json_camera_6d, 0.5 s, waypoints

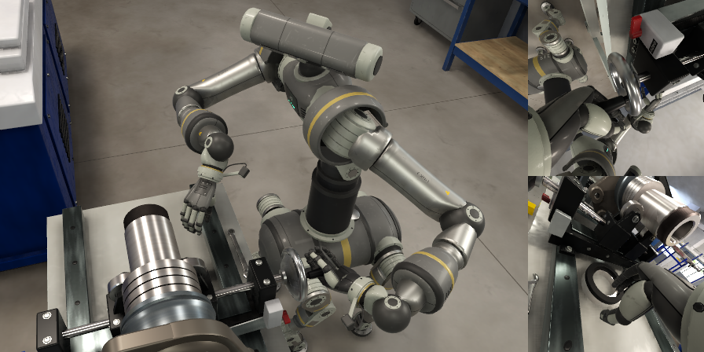R -156 123 1160, -13 85 51, -33 45 -83, 42, tips 13 12 105, 18 66 106, 3 66 105, -10 68 102, -23 68 91. L 104 174 996, -66 -75 10, 21 -31 -93, 0, tips 13 -32 105, 18 -45 106, 3 -44 106, -10 -45 102, -23 -46 92. Camera 1006, 6 -73 -68
{"right": {"position": [-0.156, 0.123, 1.160], "rotation": [0.934, 0.279, -0.225, -0.334, 0.448, -0.829], "gripper": 0.042, "thumb": [0.013, 0.012, 0.105], "index": [0.018, 0.066, 0.106], "middle": [0.003, 0.066, 0.105], "ring": [-0.010, 0.068, 0.102], "little": [-0.023, 0.068, 0.091]}, "left": {"position": [0.104, 0.174, 0.996], "rotation": [-0.724, 0.587, -0.363, 0.213, -0.310, -0.927], "gripper": 0.000, "thumb": [0.013, -0.032, 0.105], "index": [0.018, -0.045, 0.106], "middle": [0.003, -0.044, 0.106], "ring": [-0.010, -0.045, 0.102], "little": [-0.023, -0.046, 0.092]}}

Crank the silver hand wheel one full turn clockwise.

{"right": {"position": [-0.157, 0.123, 1.160], "rotation": [0.934, 0.279, -0.225, -0.334, 0.450, -0.828], "gripper": 0.042, "thumb": [0.013, 0.012, 0.105], "index": [0.018, 0.066, 0.105], "middle": [0.003, 0.066, 0.105], "ring": [-0.010, 0.068, 0.102], "little": [-0.023, 0.068, 0.091]}, "left": {"position": [0.103, 0.174, 0.996], "rotation": [-0.726, 0.583, -0.364, 0.211, -0.315, -0.925], "gripper": 0.000, "thumb": [0.017, -0.064, 0.087], "index": [0.016, -0.026, 0.096], "middle": [0.004, -0.034, 0.101], "ring": [-0.010, -0.038, 0.102], "little": [-0.023, -0.040, 0.092]}}
